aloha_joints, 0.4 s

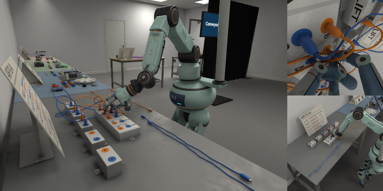R joints -20 45 102 -104 45 147, 618 64 72, 67 -46 -58, 48 -33 81, 15, tips 0 28 102, 8 1 142, -9 1 143. Torso joints 286. Base. Camera 904 837 390, -53 -80 -30, -83 55 1
[-0.358, 0.792, 1.775, -1.821, 0.789, 2.573, 0.10, 0.000, 0.028, 0.102, 0.008, 0.001, 0.142, -0.009, 0.001, 0.143, 0.286, 0.000, 0.000, 0.000]

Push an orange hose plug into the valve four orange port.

[-0.352, 0.805, 1.759, -1.820, 0.782, 2.566, 0.14, 0.000, 0.029, 0.102, -0.013, -0.004, 0.127, 0.012, -0.004, 0.128, 0.286, 0.000, 0.000, 0.000]
